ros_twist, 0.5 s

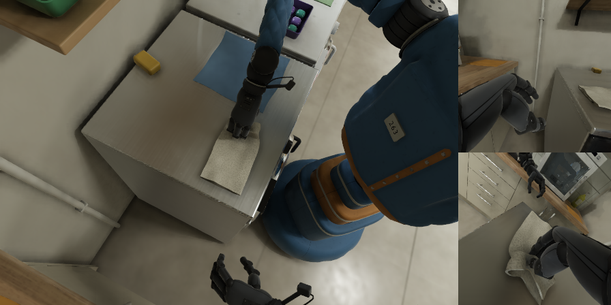R 459 -229 874, 2 2 -100, 69 72 3, 0, tips 18 44 120, 25 60 124, 6 59 124, -13 55 121. L 614 115 874, -7 -72 -69, -93 31 -22, 42, tips 17 -17 123, 26 -76 125, 6 -76 124, -15 -76 121. Camera 694 107 1618, -21 -34 -92, -94 32 9

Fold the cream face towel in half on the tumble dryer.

right_twist: {linear: {x: 0.001, y: 0.001, z: 0.030}, angular: {x: 0.00, y: 0.00, z: 0.00}}
right_gripper: {position: 0.000}
right_thumb: {thumb_x: 0.000, thumb_y: 0.006, thumb_z: -0.002}
right_index: {index_x: -0.002, index_y: -0.005, index_z: 0.000}
right_middle: {middle_x: 0.000, middle_y: -0.005, middle_z: 0.000}
right_ring: {ring_x: 0.000, ring_y: -0.003, ring_z: 0.000}
left_twist: {linear: {x: 0.000, y: 0.000, z: 0.000}, angular: {x: 0.00, y: 0.00, z: 0.00}}
left_gripper: {position: 0.042}
left_thumb: {thumb_x: 0.000, thumb_y: 0.000, thumb_z: 0.000}
left_index: {index_x: 0.000, index_y: 0.000, index_z: 0.000}
left_middle: {middle_x: 0.000, middle_y: 0.000, middle_z: 0.000}
left_ring: {ring_x: 0.000, ring_y: 0.000, ring_z: 0.000}
